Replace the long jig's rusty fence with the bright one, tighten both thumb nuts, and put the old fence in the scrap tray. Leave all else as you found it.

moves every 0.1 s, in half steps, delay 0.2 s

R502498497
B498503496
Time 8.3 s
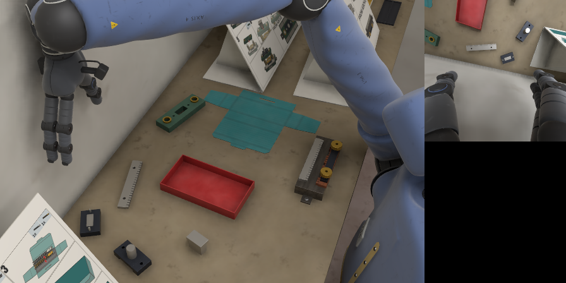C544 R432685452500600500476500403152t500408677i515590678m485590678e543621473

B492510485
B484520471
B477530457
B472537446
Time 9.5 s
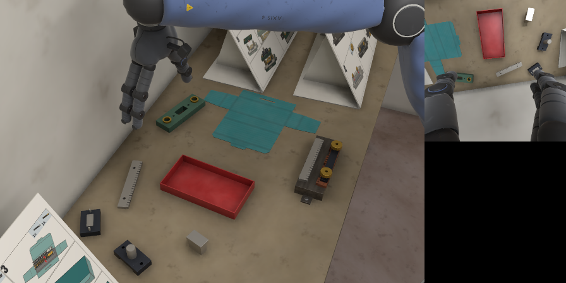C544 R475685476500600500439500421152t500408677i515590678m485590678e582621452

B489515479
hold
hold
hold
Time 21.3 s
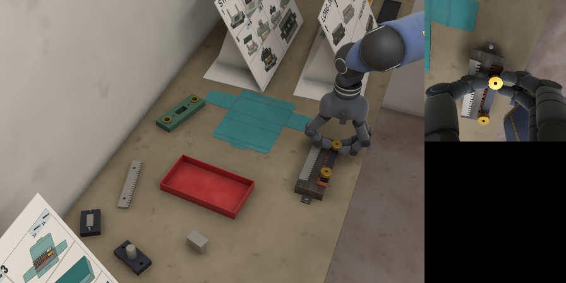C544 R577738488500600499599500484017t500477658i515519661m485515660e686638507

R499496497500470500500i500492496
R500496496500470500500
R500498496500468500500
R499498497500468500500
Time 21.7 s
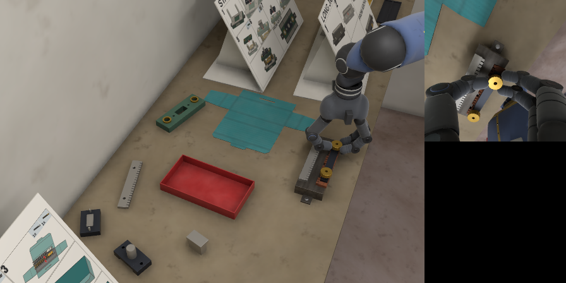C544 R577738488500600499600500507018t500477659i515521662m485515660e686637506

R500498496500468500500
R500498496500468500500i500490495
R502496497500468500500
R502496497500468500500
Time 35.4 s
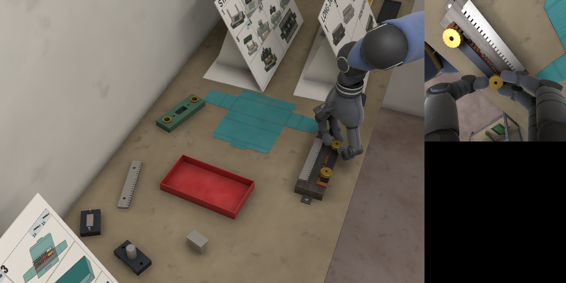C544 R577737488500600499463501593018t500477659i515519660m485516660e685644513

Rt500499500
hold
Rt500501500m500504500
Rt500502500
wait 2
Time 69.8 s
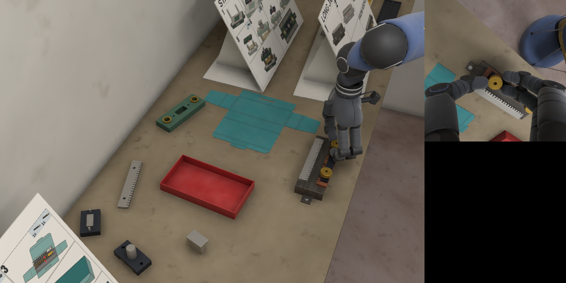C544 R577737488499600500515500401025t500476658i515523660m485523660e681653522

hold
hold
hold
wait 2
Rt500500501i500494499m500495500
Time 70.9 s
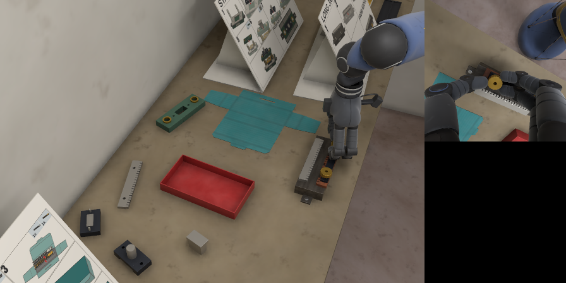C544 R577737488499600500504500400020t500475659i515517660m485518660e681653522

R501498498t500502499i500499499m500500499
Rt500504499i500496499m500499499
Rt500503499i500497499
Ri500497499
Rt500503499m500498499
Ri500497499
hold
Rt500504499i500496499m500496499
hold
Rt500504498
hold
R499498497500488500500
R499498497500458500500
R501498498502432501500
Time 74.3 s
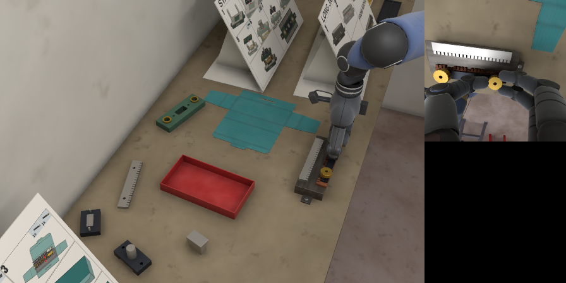C544 R576737489500600499527501596016t500477659i515516660m485516660e681653522

hold
R501498498500500500500
hold
hold
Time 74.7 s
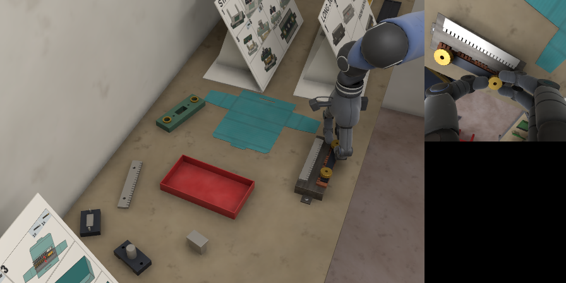C544 R576737489499600500497500600016t500477659i515516660m485516660e681653522

hold
R499496497
Re508494495
R501494498
Re510492492
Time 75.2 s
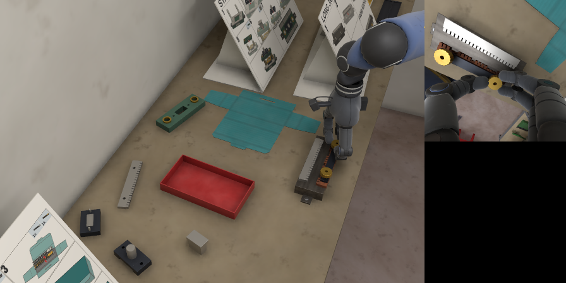C544 R576737489500600499497501600016t500477659i515516660m485516660e681653522

R499498497e502504504
hold
hold
hold
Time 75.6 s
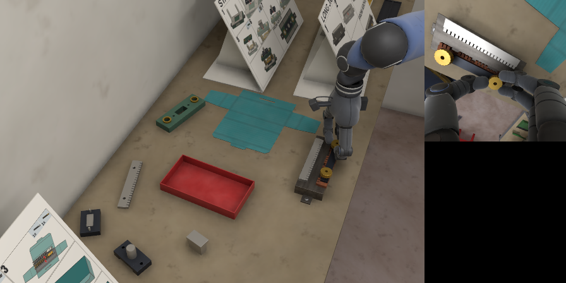C544 R576737489500600499497501600016t500477659i515516660m485516660e682651521

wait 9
R501498498
hold
hold
hold
Rt500504499i500497499m500497499
Rt500501500i500499500m500499500
Rt500499500i500501500m500501500
Rt500497500i500503500m500503500
Rt500496500i500504500m500504500
Rm500504500
Ri500503500m500503500
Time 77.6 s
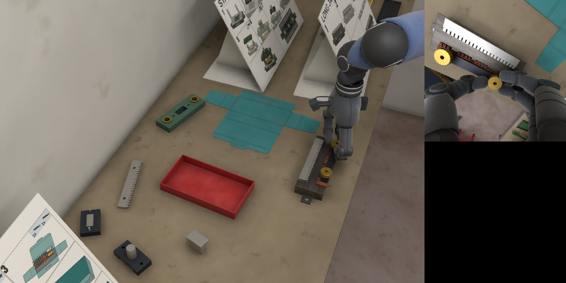C544 R576737489500600499497501600019t500475659i515517661m485517660e682652521

Rt500502500i500504500m500503500
Rt500503499i500503499
hold
hold
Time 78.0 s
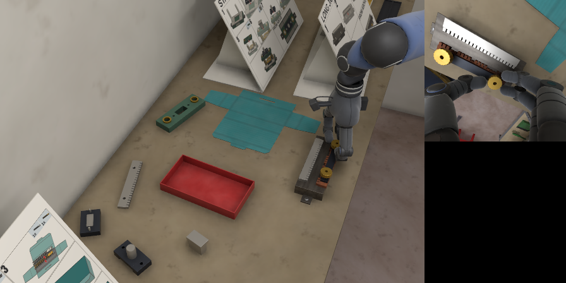C544 R577737489500600499497501600026t500472659i515521661m485521660e682652521

Rt500501500
hold
Rt500501500
hold
R499498497500508500500t500501500
R499498497500530500500
R499496497500552500500
R499496497500560500500t500501499
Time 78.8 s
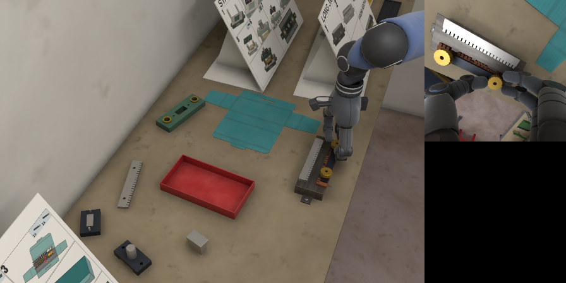C544 R576737489500600499499501600025t500475659i515523660m485522660e682652521

R499498497500560500500
R499498497500560500500
R501498498500560500500t500501500
R501498498500560500500
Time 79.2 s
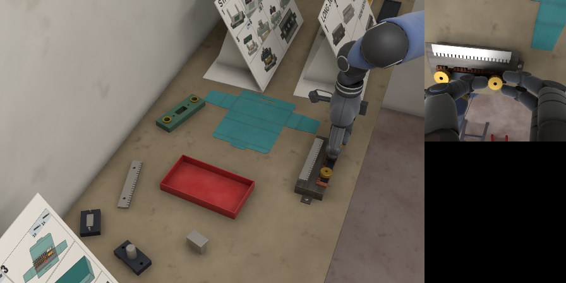C544 R576737489499600499541501591024t500476659i515523660m485522660e681653522

R501498498500560500500
R499498497500558500500
R499498497500558500500
R500496496500560500500
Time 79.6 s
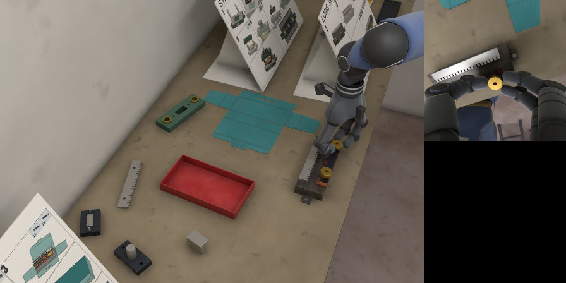C544 R577737489499600500578501563025t500475659i515523660m485522660e681653522

R502496497500560500500
R501498498500560500500
R500498500500560500500
R499498497500560500500
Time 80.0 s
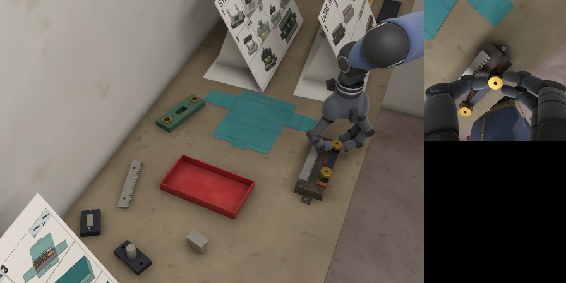C544 R577737489499600500598501522024t500476659i515523660m485522660e681653522

R500498496500560500500
R501498498500560500500
R501496498500558500500t500501499
R499496497500558500500
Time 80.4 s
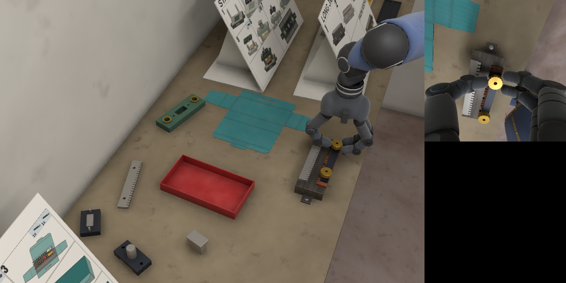C544 R577737489499600500597501475024t500476659i515523660m485522660e681653522

R500498496500560500500
R500498496500560500500
R501498498500560500500
R501498498500560500500
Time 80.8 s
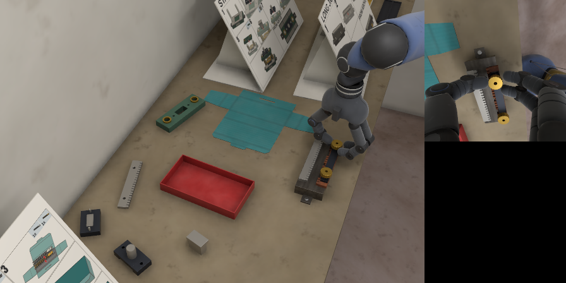C544 R577737488499600500575501434024t500476658i515523660m485522660e681653522

R501496498500560500500
R499496497500558500500
R500498496500560500500
R500498496500552500500
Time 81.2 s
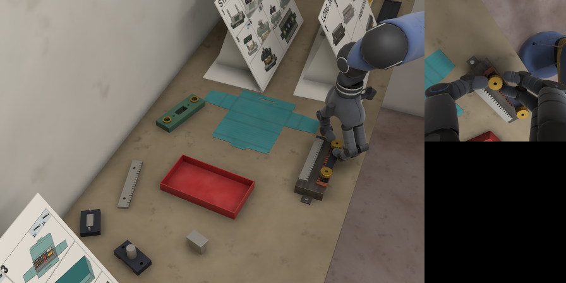C544 R577737489499600501538501407024t500476658i515523660m485522660e681652522

R501496498500528500500
R499496497
hold
R499498497t500500501
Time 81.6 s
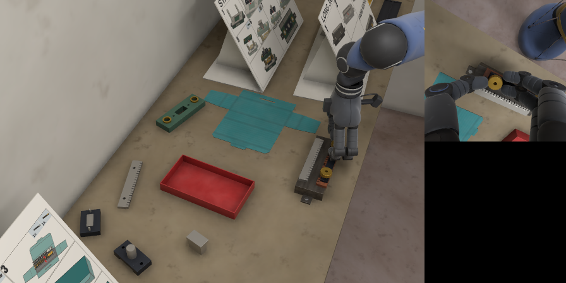C544 R577737489500600500503501400024t500476658i515523660m485522660e681652521

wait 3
Ri500495500m500494499
Rt500500499
hold
Ri500495500m500495500
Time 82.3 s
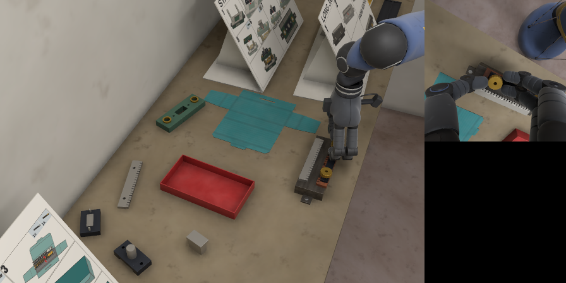C544 R577737488500600500503500400024t500475659i515522660m485522660e680652521

Ri500495500m500500501
Rt500501500i500500499
Rt500503499i500500499m500499499
Rt500504498i500499498m500498498
Ri500498499
Rt500504499i500497499m500497499
hold
Ri500497499
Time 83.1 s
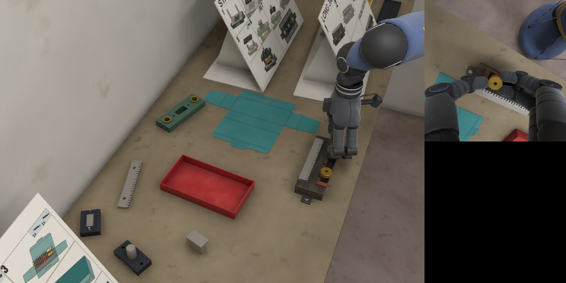C544 R577737488500600500503500400017t500477658i515517660m485516660e680652521

Rm500497499
Rt500504498i500497499
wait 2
R500496496500492500500i500496499m500496499
R500496496500462500500
R499498497503434499500t500505498
R501498498503422499500
R501496498500422500500m500496498
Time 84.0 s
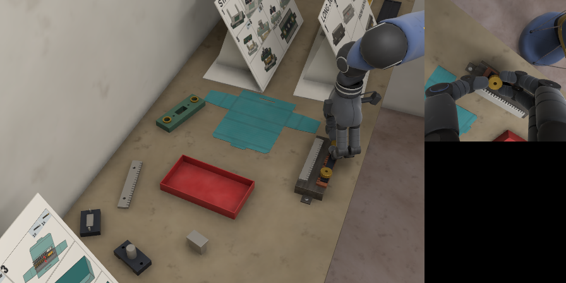C544 R577737488500600500523500403017t500477658i515517660m485516660e681652522

R499498497500424500500
R499498497500422500500
R499496497500422500500
R501498498502422501500
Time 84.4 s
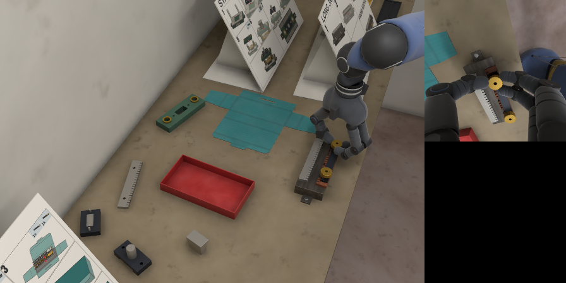C544 R577737489499600501574501433016t500477658i515517660m485516660e681652522

R501498498502422501500
R499496497500424500500
R499498497500424500500
R501498498500422500500
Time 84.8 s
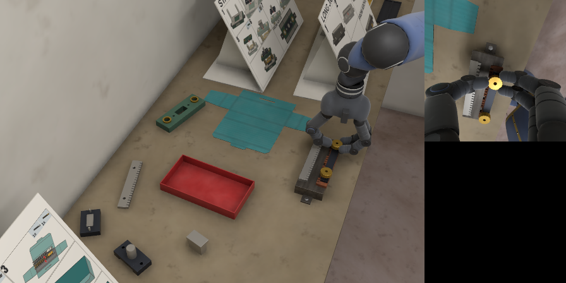C544 R577737489499600500599501486016t500477658i515517660m485516660e681653522

R501496498500422500500
R499498497502424501500
R501498498502424501500
R501496498500422500500
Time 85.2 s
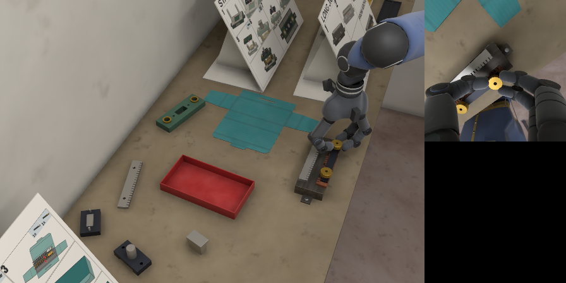C544 R577737489499600500589501545016t500477659i515517660m485516660e681653522

R499498497500422500500
R499498497500424500500
R501496498500424500500
R501498498500422500500
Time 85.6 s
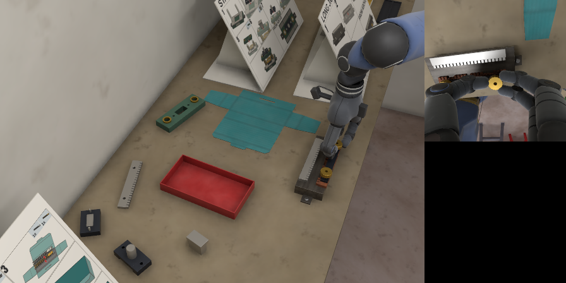C544 R577737489499600499549501587016t500477659i515516660m485516660e681653522

R499498497502432501500
R499496497502464501500
R501498498500490500500
hold
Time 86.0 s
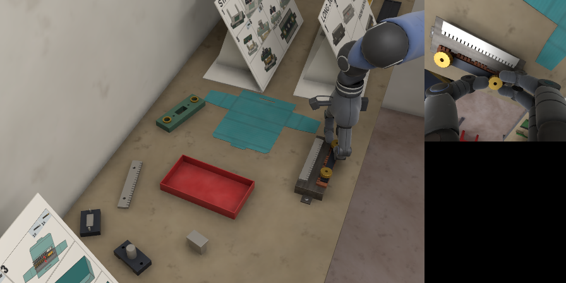C544 R576737489499600500499500600016t500477659i515516660m485516660e681653522

hold
R499498497500500500500
R499496497
Re508496495
hold
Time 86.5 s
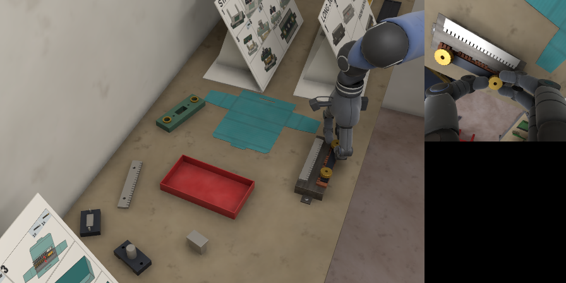C544 R576737489499600499497501600016t500477659i515516660m485516660e681653522

R499494497e510492492
R499498497e503504502
hold
hold
